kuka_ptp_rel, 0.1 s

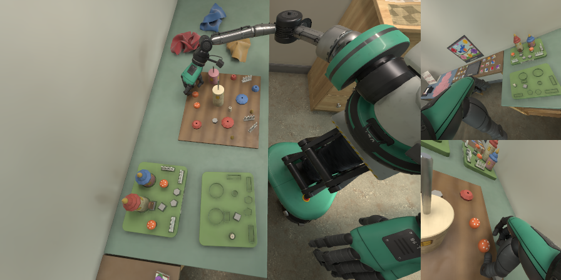R joints 26 75 -15 74 100 -56 -43, 521 -541 37, 0 1 -100, 92 38 1, 25, tips 16 19 106, 16 75 108, 6 43 74, -10 40 66, -21 39 59. L joints 100 47 -45 123 75 -115 62, 438 153 361, 0 0 -100, -100 0 0, 96, tips 15 12 123, 21 -106 124, 4 -106 125, -13 -107 122, -28 -104 102. Torso joints 187. Base. Camera 655 30 797, -12 -37 -92, -92 39 -3

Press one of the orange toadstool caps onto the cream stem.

R: PTP_REL {A1 0.05, A2 -0.42, A3 -0.14, A4 -0.33, A5 -0.19, A6 0.17, A7 -0.29}
R: GRIP(25.3)
